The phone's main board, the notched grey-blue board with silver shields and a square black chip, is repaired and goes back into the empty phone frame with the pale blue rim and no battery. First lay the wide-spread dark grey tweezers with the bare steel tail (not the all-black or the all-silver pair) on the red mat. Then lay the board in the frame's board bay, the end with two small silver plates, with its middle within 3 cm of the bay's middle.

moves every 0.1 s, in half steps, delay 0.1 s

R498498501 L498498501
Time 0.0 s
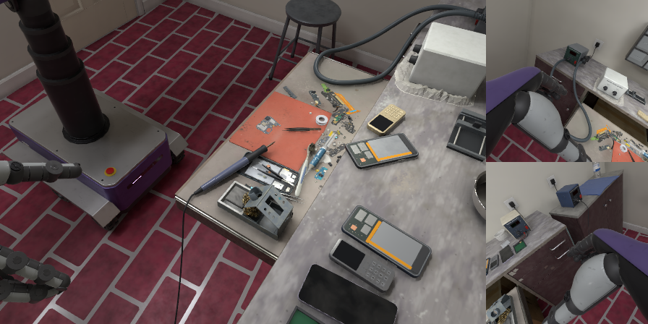C551 R424638323578559520512517402168t526482716i537682718m507683719r478684713l451681680e282677373 L549622539516561423404493474168t526518716i537318718m507317719r478316713l451319680e455672644

Ri499500500m500497500
Ri496500500m500466497r500482502l500496502
Ri493500499m501423474r501428488l503461511
Ri492500499m503407433r503398448l510407492
Ri494501499m503436426r504417408l513396443
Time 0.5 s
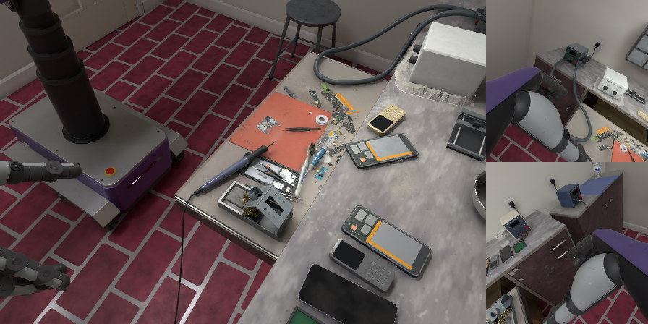C551 R424638323578559520512518402153t526482716i533682718m507640713r478652714l452668686e282677373 L549622539516561423404493474168t526518716i537318718m507317719r478316713l451319680e455672644

Rm503475450r503464422l508437421
Ri499500500m501495481r501494461l502485441
Rm501499490l500502479
Rm500500492r501500497
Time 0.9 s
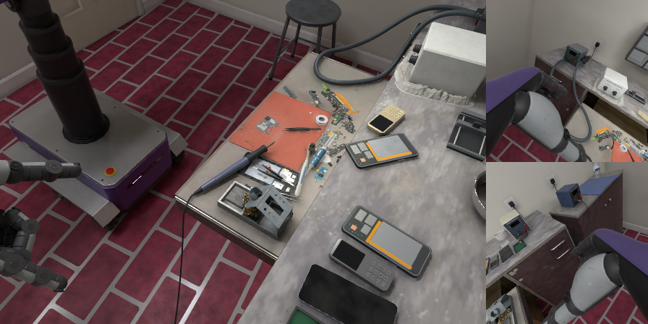C551 R424638323578559520512518402122t526481716i527683717m511576638r482570619l462566614e282677373 L549622539516561423404493474168t526518716i537318718m507317719r478316713l451319680e455672644

R501498504500498500500t500503501i500495502m500500495l501501495
R523494520495488507500i500493503m500500498r500501498
R550492537491476515500t500506502i500487504m500500496r500501496l501500495
R565488546489470519500i500495501m500501500r499500500l501500499
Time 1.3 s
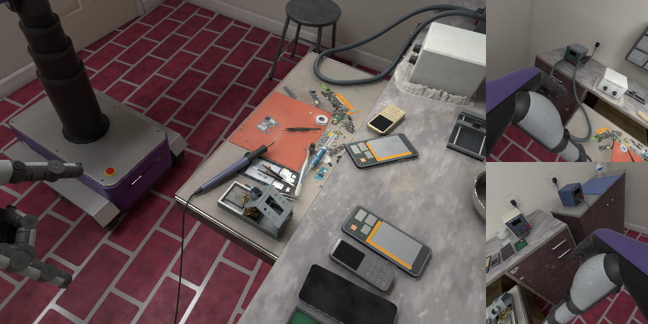C551 R426638325576561522515516403118t526483717i527678719m511576630r483570616l463568606e283676372 L549622539516561423404493474168t526518716i537318718m507317719r478316713l451319680e455672644

R565488546488468517500t500507501i500496500m500500501r500500501
R562488545487468516500t500509500i500501499
R559490545487468513500t499509499i499503497
R559492545487468513500t499508499i499501497
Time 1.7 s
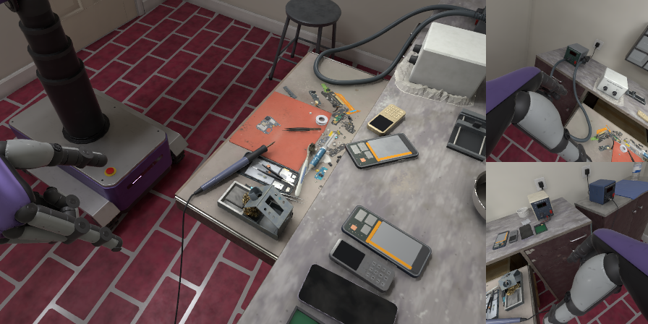C551 R440638336559573533536512407101t527493718i527664722m511576630r483570615l463568605e296665360 L549622539517561423404493474168t526518716i537318718m507317719r478316713l451319680e455672644

R558494543487466510500
R556494545486468508500t500505500i500492499
R555494543486468508500t500508500
R554496542485468507500t500505500i500490500
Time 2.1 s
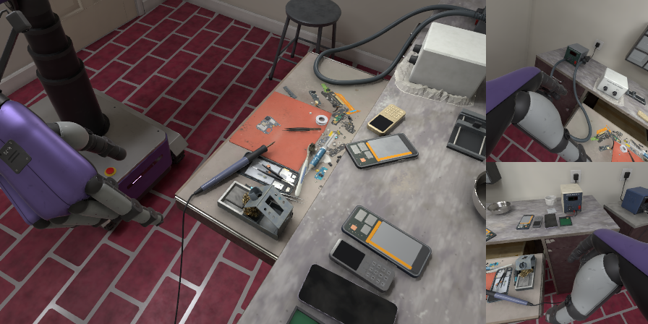C551 R452638346541583538558509419092t526501718i526663719m511576630r483570615l463568605e309655355 L549622539517561423404493474168t526518716i537318718m507317719r478316713l451319680e455673644

R554498542484468505500t500507500i500493500
R552500543484470505500t500502500i500498500
R551498544484470502500t501509500i501493500m500500497r500500497l500501497
R551500544484470502500t500505500i500493500m500500501r500500501l500501500
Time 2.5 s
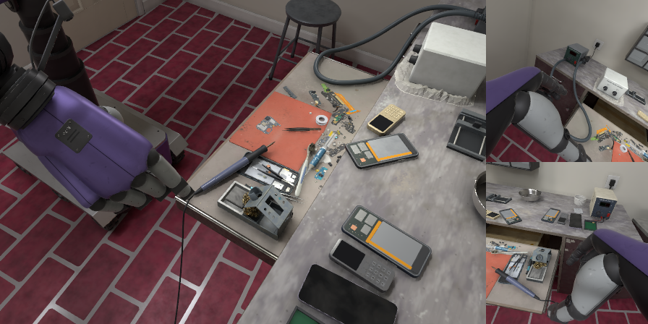C551 R462639354523590537576507435080t526509718i526653719m511576630r483570615l463568605e323647352 L549622539517561423404493474168t526518716i537318718m507317719r478316713l451319680e455673644

R549502543484468502500t500512500i500488500m500500501r500500501
R549504543484468500500t500511500i500489500
R546504542483470498500t500511500i500493500
R544506542483470498500t500510500i500495500l501499500
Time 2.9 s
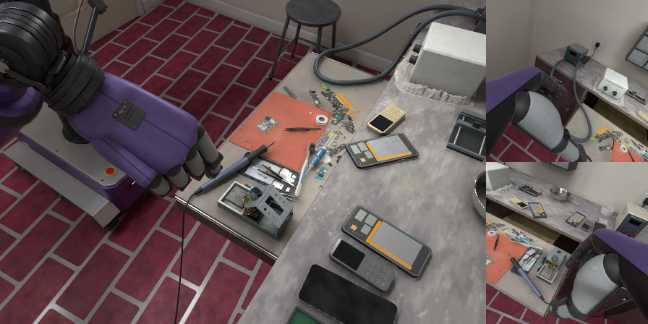C551 R473641363509595530590505457062t526521718i527641719m511576630r483571616l463569605e336640353 L549622539517561423404493474168t526518716i537318718m507317719r478316713l451319680e455672644

R542506540483468498500t500509500i500492500
R542508540482468497500t500509494i500489492
R541510539482470494500t501504498i500496500m500500499r500500499l500500499
R538510541482470494500t500508500i500491501m500500495r500501496l500501496
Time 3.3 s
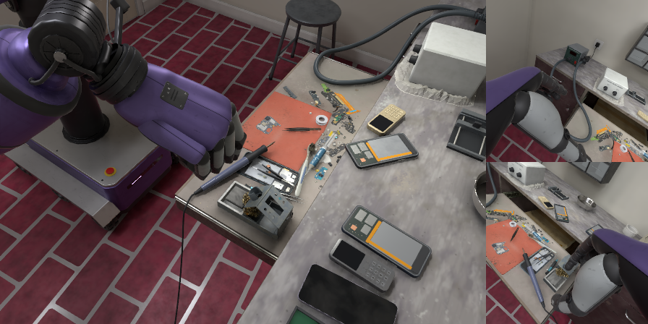C551 R482643370501598519598503481044t526533716i527630717m511576630r483570616l463568605e346635356 L549622539516561423404493474168t526518716i537318718m507317719r478316713l451319680e455672644

R537510540484468492500t500499502i501494488m500500501r499500500l500501500
R536510538484468492500t500504493i502490479m500500502r500500502l501500501
R534514537483468491500t502506487i502495483
R534514537483468491500t502508481i502492494
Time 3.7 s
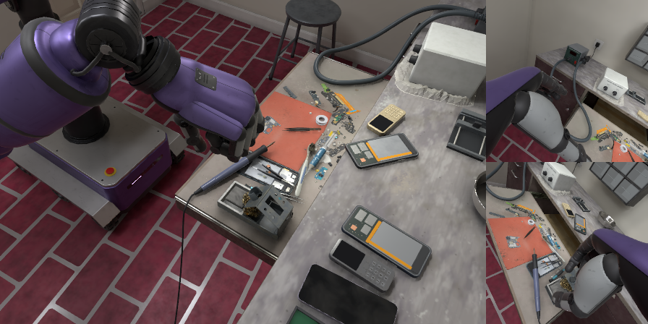C551 R490646378499600506600501506034t527537714i528619704m511576630r482570615l463569604e354632359 L549622539516561423404493474168t526518716i537318718m507317719r478316713l451319680e455672644

R532514536484470490500t502509487i501490499
R529516536483470488500t500508493i501490500
R526516533482470487500t500507498i500495500
R526516533482470487500t500505500i500497500
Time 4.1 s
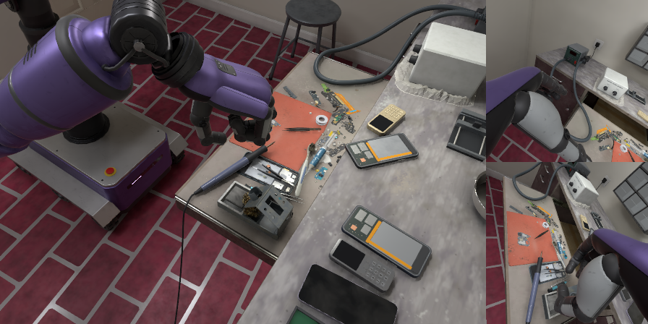C551 R498650384504600492595499531017t529549696i530609698m511576630r483571616l463568604e358630362 L549622539516561423404493474168t526518716i537318718m507317719r478316713l451319680e455672644

R525516531482470487500t500504500
R522520531482470487500t500503500
R520520528483470485500t500505499i500497499m500500499r500500499
R518518526482470484500t501508498i501494497m500500495r500500495l500501496
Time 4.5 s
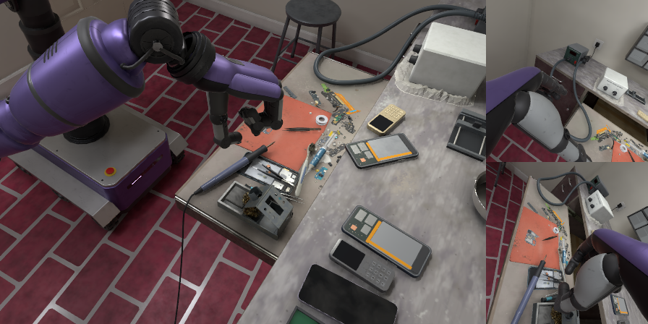C551 R505654390515597479585498552011t529555696i530607698m511576630r483571616l463568604e360631364 L549622539516561423404493474168t526518716i537318718m507317719r478316713l451319680e455672644

R517518525481472482500t500499500i500499500m500500501r499500500l500499500
R513518523479474483500t501502500i501496499m500500499r500500499l500500499
R509516518480474485500t500498501i500502501m500500503r500500503l500500502
R504508512488482489500
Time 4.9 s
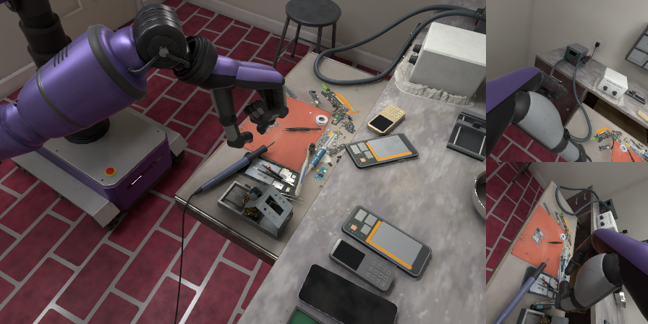C551 R510659394531590469572499570006t529558695i531605697m511576628r483570614l463568603e359635365 L549622539516561423404493474168t526518716i537318718m507317719r478316713l451319680e455672644

Ri499502501
hold
hold
hold
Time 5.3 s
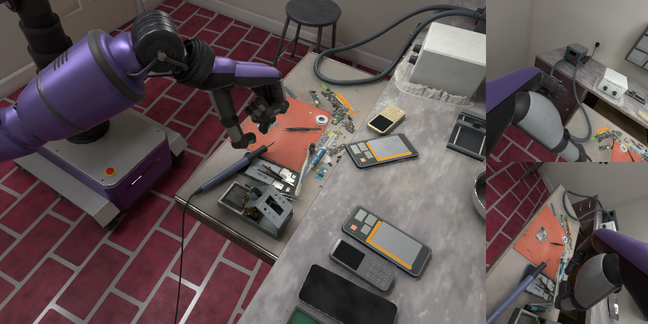C551 R511659395538586467566500575007t530558695i530606698m511576629r483570616l462569604e357636364 L549622539516561423404493474168t526518716i537318718m507317719r478316713l451319680e455672644

hold
R497496502
hold
R497496502
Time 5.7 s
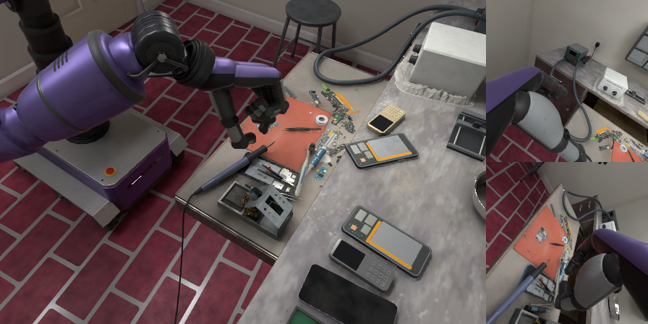C551 R511660396538587467566500575007t530558695i530606698m511576629r483570616l462569604e357636364 L549622539516561423404493474168t526518716i537318718m507317719r478316713l451319680e455672644

hold
hold
R511514488509502511500
R524532476519502521500
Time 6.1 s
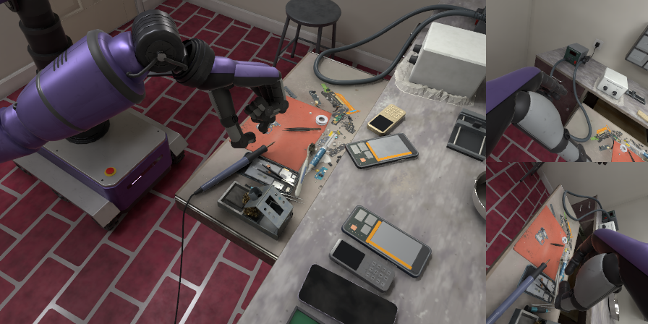C551 R511659396538587467566500575007t530558695i530606698m511576629r483570616l462569604e357636364 L549622539516561423404493474168t526518716i537318718m507317719r478316713l451319680e455672644

R532542469523502525500
R530542471523504523500
R527538473521506519500
R526538474519506518500
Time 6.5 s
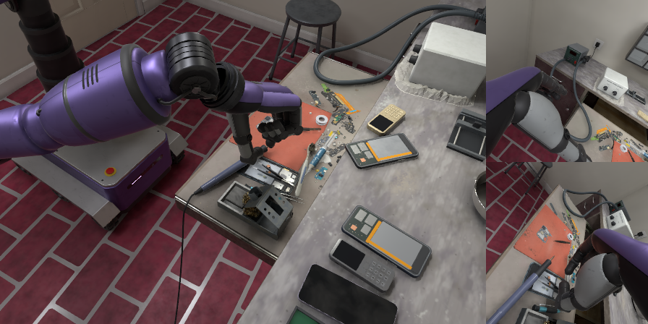C551 R516669391520596482567500575007t530558695i530606698m511576629r483570616l462569604e368629370 L549622539516561423404493474168t526518716i537318718m507317719r478316713l451319680e455672644

R519544479513504513500
R514550486506504508500
R508544491
R502534496
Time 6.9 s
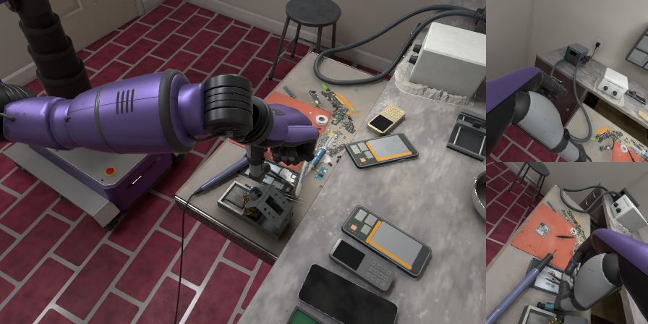C551 R520679387506600495568499574007t530558695i530606698m511576629r483570616l462569604e380622378 L549622539516561423404493474168t526518716i537318718m507317719r478316713l451319680e455672644

R497522500
R497514500496502495500
R497508500
hold
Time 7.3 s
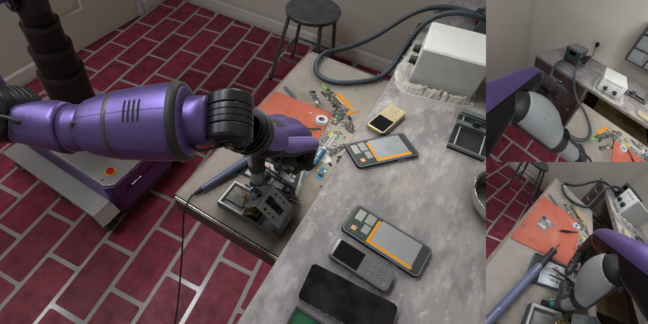C551 R521685386507600493569500573007t530558695i530606698m511576629r483570616l462569604e379625379 L549622539516561423404493474168t526518716i537318718m507317719r478316713l451319680e455672644

hold
hold
hold
R497500500
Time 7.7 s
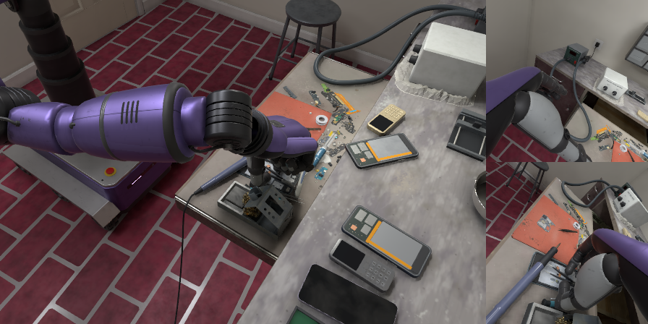C551 R521686386508599493569500573007t530558695i530606698m511576629r483570616l462569604e378626379 L549622539516561423404493474168t526518716i537318718m507317719r478316713l451319680e455672644

R497502500
R498504501
R498504501
R498506501
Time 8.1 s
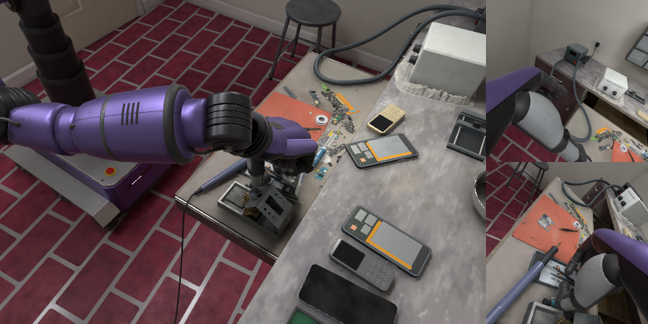C551 R521687386508599493569500573007t530558695i530606698m511576629r483570616l462569604e378626379 L549622539516561423404493474168t526518716i537318718m507317719r478316713l451319680e455672644

hold
hold
hold
Rt499506501i500495500
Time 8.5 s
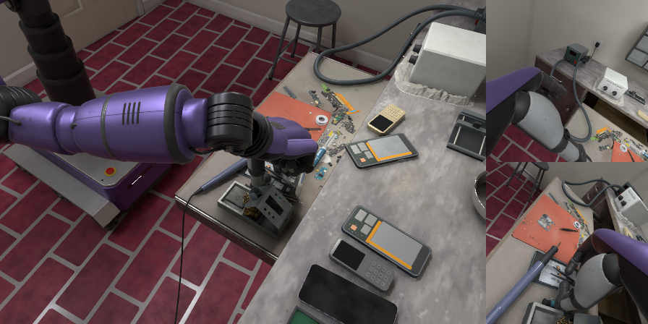C551 R521687386508599493569500573007t530558695i530606698m511576629r483570616l462569604e379626379 L549622539516561423404493474168t526518716i537318718m507317719r478316713l451319680e455672644

R496504501 L498498501
hold
Rt500503500i500496501
Ri500496501
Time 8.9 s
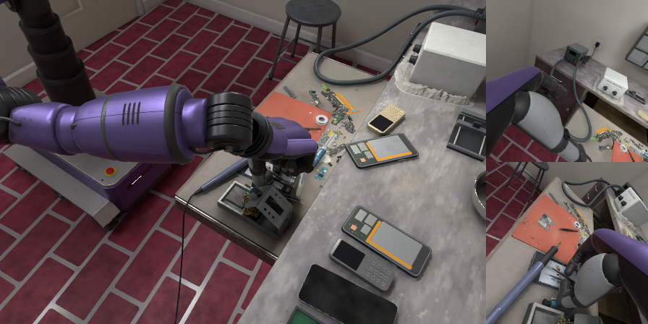C551 R521687386508599493569500573000t529563696i531601697m511576629r483570616l462569604e378626379 L549622539516561423404493474168t526518716i537318718m507317719r478316713l451319680e455672644

R497502500t500502500i500496501
Rt501499500i501495500
R496504498500500500500t500500499i500499499r500500499
R494504499t500503498i500498498m500501497r500500497l501500498
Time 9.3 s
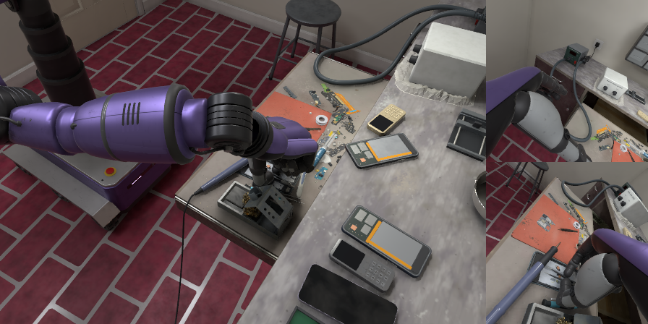C551 R522687386508599493569499573000t529565696i531598698m511576629r483570616l462569604e379626379 L549622539516561423404493474168t526518716i537318718m507317719r478316713l451319680e455672644

R494502499i500499499m500500495r500500495l501501496
Rm500499494r500500495l501501496
Rt501502500m500500494r500500495l501501496
Ri500499500m500500495r500501495l500501496
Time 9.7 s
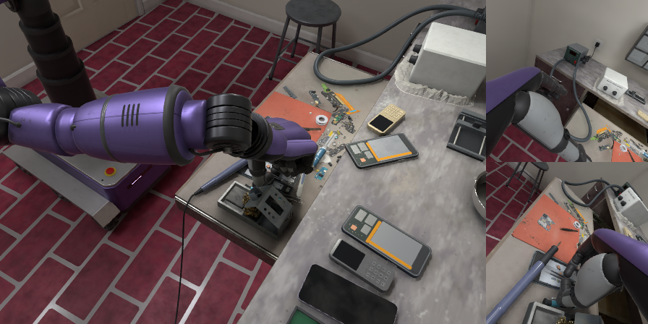C551 R521687386508599493569499573000t529567694i532596697m512576624r483570611l463570600e378626379 L549622539516561423404493474168t526518716i537318718m507317719r478316713l451319680e455672644

Rm500501496l500501496
R497498502i500498500m499501497r499502497
R497492502t500502500r499502498
R498484501
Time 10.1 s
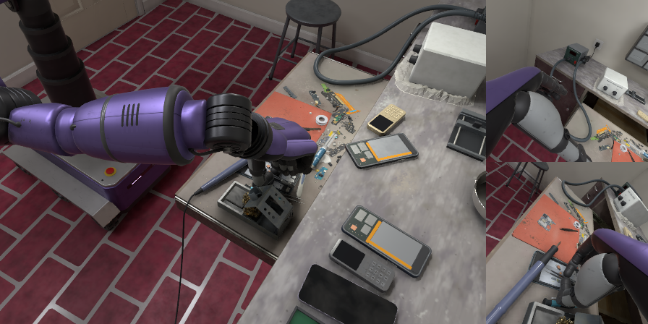C551 R521687386508599493569499573000t530567695i532596697m512577619r483571606l462571596e378626379 L549622539516561423404493474168t526518716i537318718m507317719r478316713l451319680e455672644

R498470501i500498500
R498460501t500502499r500500499
R498450501t500503499i500497499m500500498r500501498l501500498
R498446501t500504499i500496499m500501497r500501497l501501497
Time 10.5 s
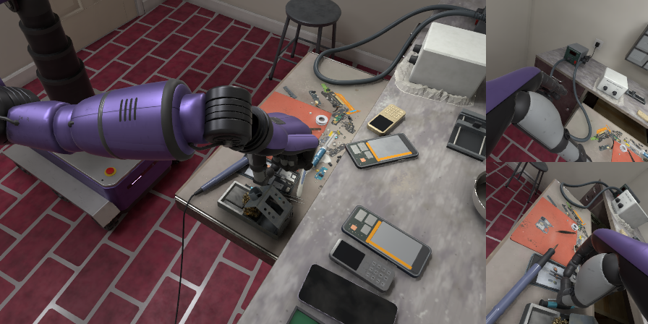C551 R521682386508599493569499573000t530568695i532595698m511577618r483572605l462571595e378625378 L549622539516561423404493474168t526518716i537318718m507317719r478316713l451319680e455672644

R497462502i501496498m500501496r500501496l500501497
R497486502t501504499i501496498m500501496r499501496l500501497
Ri501495498m500501496r499502497l500501497
Rr499502497
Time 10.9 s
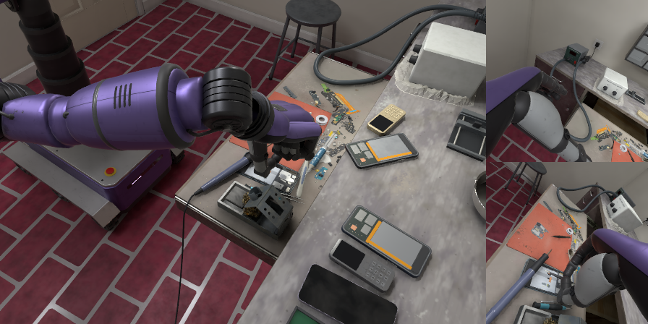C551 R521675386508599493569499573000t530570695i532593697m511578613r483573601l462572591e379622377 L549622539516561423404493474168t526518716i537318718m507317719r478316713l451319680e455672644

R498494504m500500498
R502490532500510500500t500505498m500500499
R507488561500522500500
R512488585497530500500
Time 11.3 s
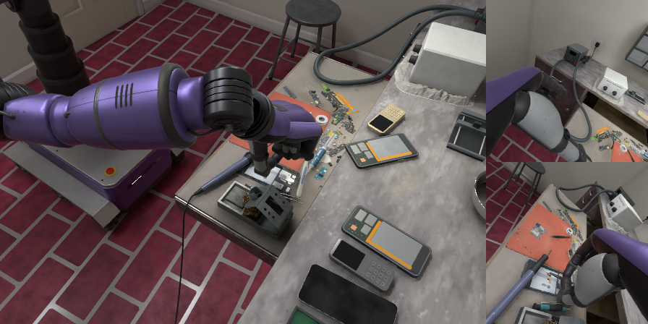C551 R522674388508600494571499570000t530570695i532593698m511579610r482575598l461573589e379623378 L549622539516561423404493474168t526518716i537318718m507317719r478316713l451319680e455672644

R513484597499532498500
R514488601499532498500
R514496601499530498500e521516539
R513504602500528500500
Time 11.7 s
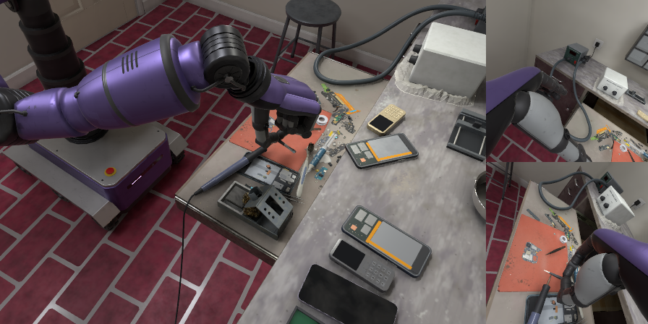C551 R525672408505599491587500550000t530570695i532593698m511579610r482575598l461573589e379629382 L549622539516561423404493474168t526518716i537318718m507317719r478316713l451319680e455672644

R513508602500528500500
R513508602499528498500
R513512602499526498500
R515520598499524498500e533502558
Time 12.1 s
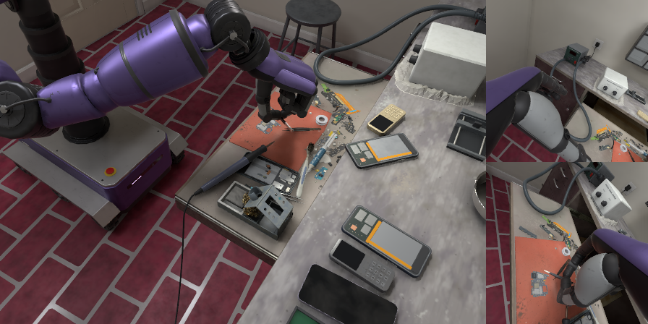C551 R528674429503600490596500528000t529570695i532593698m511579610r482575598l461573589e383633391 L549622539516561423404493474168t526518716i537318718m507317719r478316713l451319680e455672644

R513530590499522498500e532478536
R506540559499514498500e520474515
R501544527e505494506
R497540505
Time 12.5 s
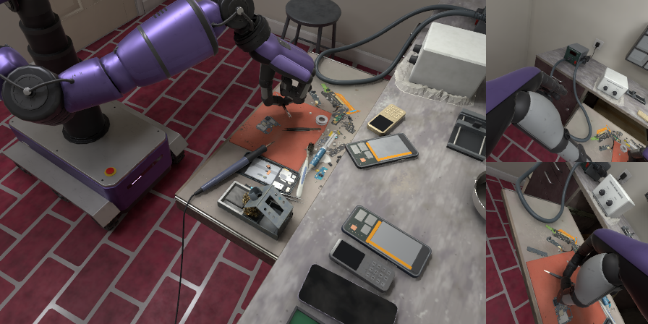C551 R531680448501599489599500510000t529570695i532593698m511579610r482575598l461573589e389630399 L549622539516561423404493474168t526518716i537318718m507317719r478316713l451319680e455672644

R496530498t500504499
R497512500t500501499i500498499l501500500
R497500500t500499500i500501500l500500501
Rt500498500i500502500l500500501
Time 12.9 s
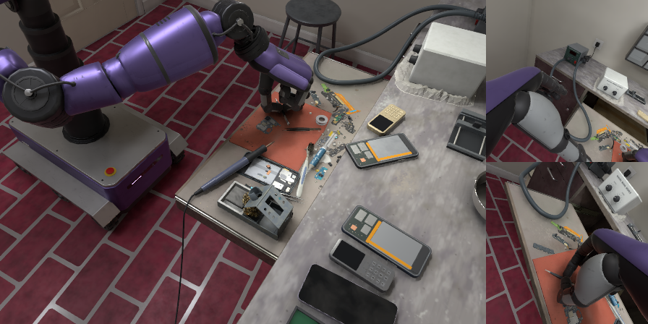C551 R531687449501599490599500511000t529570695i532593698m511579610r482575598l461573589e388632399 L549622539516561423404493474168t526518716i537318718m507317719r478316713l451319680e455672644

Rt500495500i499506500m500499502r500499502l500499501
Rt500489500i498512500m500501506r500497507l501499503
Rt500488500i498515500m500500508r500498507l502496506
Rt500493500i499509500m500499506r500499504l501499504
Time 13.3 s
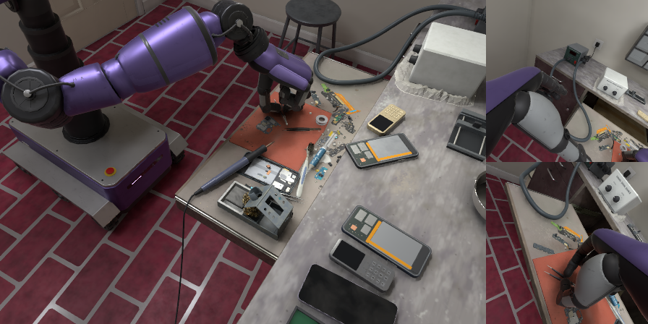C551 R531687448502599490599499511000t529563695i531600698m511578613r482573601l461572591e388633399 L549622539516561423404493474168t526518716i537318718m507317719r478316713l451319680e455672644

Ri500502500m500495509r501496506l502496506
Ri500498500m500497508r501496506l502497505
Rm500498507r500498506l502498505
Rm500500504l501500503
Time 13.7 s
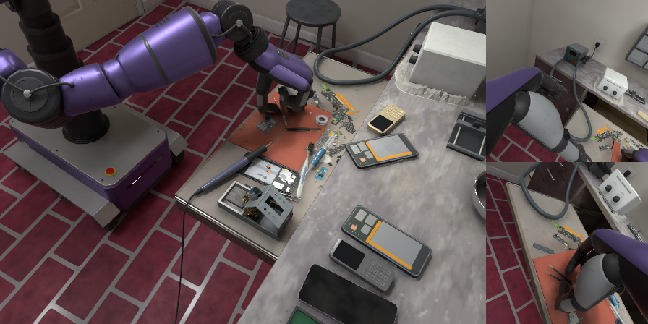C551 R531687448502599490599499511009t529556695i530608698m511574624r483569610l463567599e388633399 L549622539516561423404493474168t526518716i537318718m507317719r478316713l451319680e455672644

Rm500501503r500501503l500501502
Rm499502503r500501503l500501502
Rl500501502
R498496501i500501500l500501502
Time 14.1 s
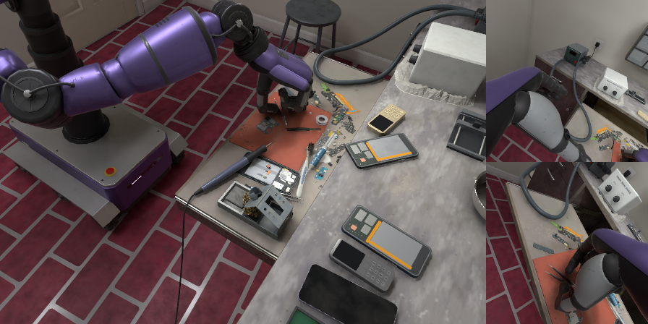C551 R531687448502599490599499511009t529556695i530608698m511575628r483570614l463568602e388633399 L549622539516561423404493474168t526518716i537318718m507317719r478316713l451319680e455672644

R498480501
R497460500t500496500i499503500
R488446492500506500500t500490501i499509500l501500500
R481448482502512499500m500500501
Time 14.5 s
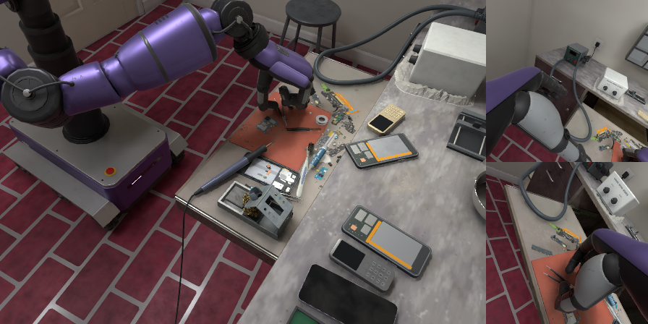C551 R531683448502599490599499511011t529555695i530610698m511576629r483570615l462568604e388631398 L549622539516561423404493474168t526518716i537318718m507317719r478316713l451319680e455672644

R478462476506522498500t500494500
R478478476508528501500
R476490476507532502500
R476492476506532501500e497506500
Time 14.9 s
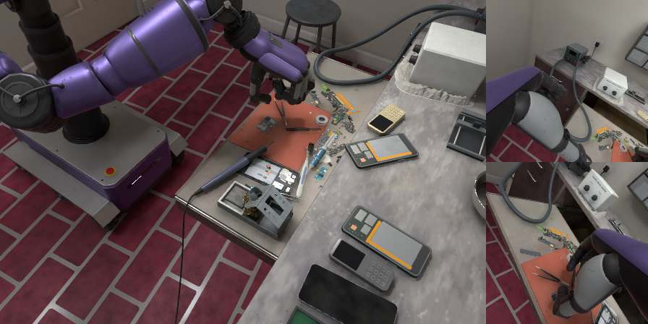C551 R527675444504600494600496495025t529546696i529618698m511576630r483570615l463568604e385632394 L549622539516561423404493474168t526518716i537318718m507317719r478316713l451319680e455672644

R476494476506532501500
R474494474507532502500
R476494476507532502500
R476494476507532502500
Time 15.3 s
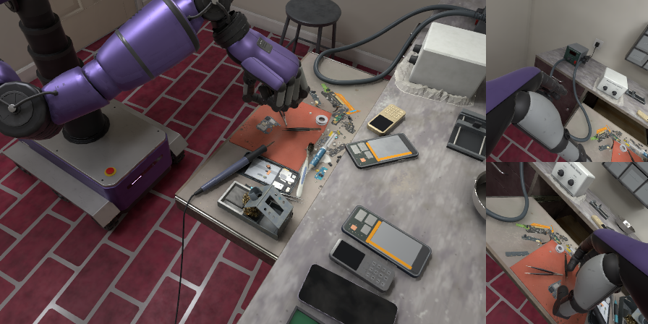C551 R522673438505600500595495470025t529546696i529618698m511576630r483570615l463568604e382636392 L549622539516561423404493474168t526518716i537318718m507317719r478316713l451319680e455672644

R476494476507532502500
R474494474504532502500
R474496477504530502500
R475496479505530503500e506500511
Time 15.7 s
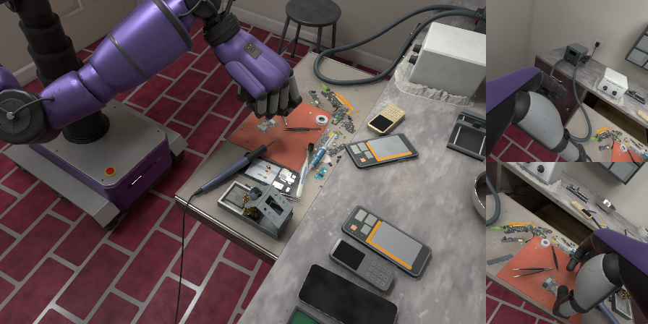C551 R517672433508600505585496447025t529546696i529618698m511576630r483570615l463568604e379640392 L549622539516561423404493474168t526518716i537318718m507317719r478316713l451319680e455672644

R484496487502520503500
hold
hold
hold
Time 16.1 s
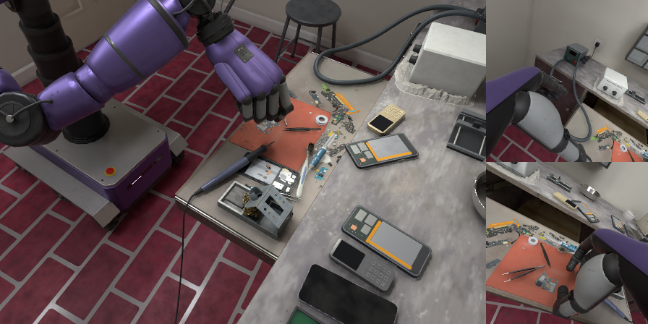C551 R514671430510599507576497435025t529546696i529618698m511576630r483570615l463568604e379642392 L549622539516561423404493474168t526518716i537318718m507317719r478316713l451319680e455672644

R511520514500498503500
R522540528500498503500
R525556531
R519552523499498498500
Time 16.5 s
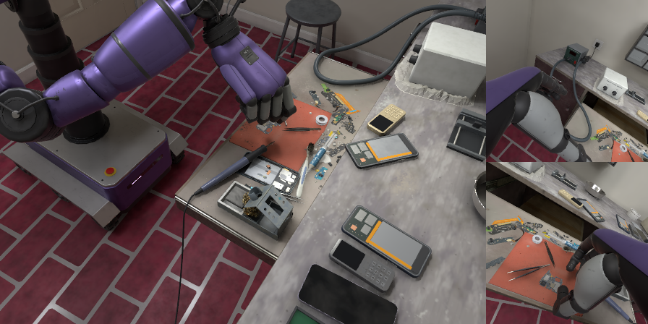C551 R516676433506600507577500436025t529546696i529618698m511576630r483570615l463568604e381641396 L549622539516561423404493474168t526518716i537318718m507317719r478316713l451319680e455672644

R508542514
R501532507
R498522504
R497514500
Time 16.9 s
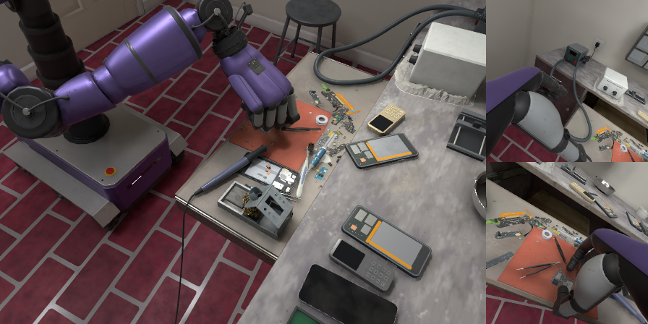C551 R519686436506600506577500436025t529546696i529618698m511576630r483570615l463568604e381644400 L549622539516561423404493474168t526518716i537318718m507317719r478316713l451319680e455672644

R497504500
hold
hold
R498500501
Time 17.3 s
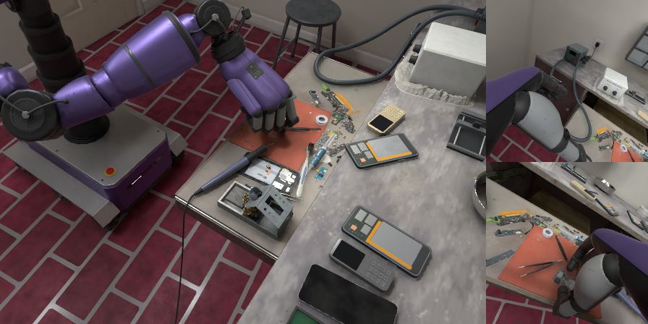C551 R519688436507600507577499436025t529546696i529618698m511576630r483570615l463568604e380646400 L549622539516561423404493474168t526518716i537318718m507317719r478316713l451319680e455672644

hold
Ri499500500
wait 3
R498502501
Rt500504500i500495500
hold
hold
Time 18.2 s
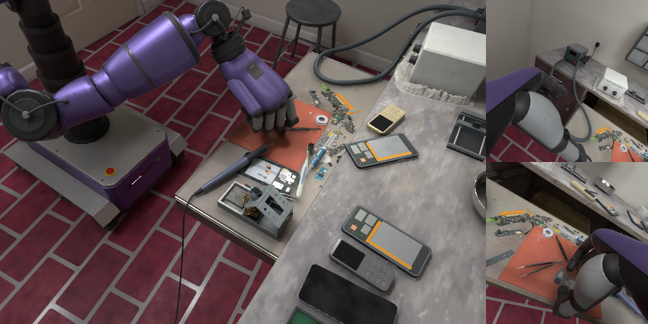C551 R519688436507600506577499436024t529547695i529617698m511576630r483570615l463568604e380646400 L549622539516561423404493474168t526518716i537318718m507317719r478316713l451319680e455672644

Rt500505500i500495500
hold
Rt500504500i500495500
Ri501495500
